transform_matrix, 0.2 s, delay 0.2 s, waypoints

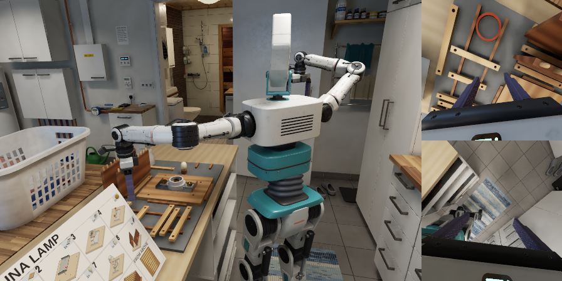R 349 -369 319, 0 0 -100, 0 -100 0, 128. L 138 671 90, 0 -1 -100, 99 -12 0, 72. Base. Camera -895 761 647, 86 -38 -33, -42 -91 -3
right matrix: 1.000 0.000 0.000 0.349 0.000 -1.000 0.002 -0.369 0.000 -0.002 -1.000 0.319; gripper: 0.128
left matrix: 0.117 0.993 0.001 0.138 0.993 -0.117 -0.007 0.671 -0.007 0.002 -1.000 0.090; gripper: 0.072
base: 0.000 0.000 0.000

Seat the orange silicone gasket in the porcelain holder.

right matrix: 1.000 0.000 0.000 0.349 0.000 -1.000 0.001 -0.369 0.000 -0.001 -1.000 0.319
left matrix: -0.325 0.946 -0.001 0.146 0.946 0.325 -0.003 0.772 -0.002 -0.001 -1.000 0.072; gripper: 0.092
base: -0.001 0.000 0.000
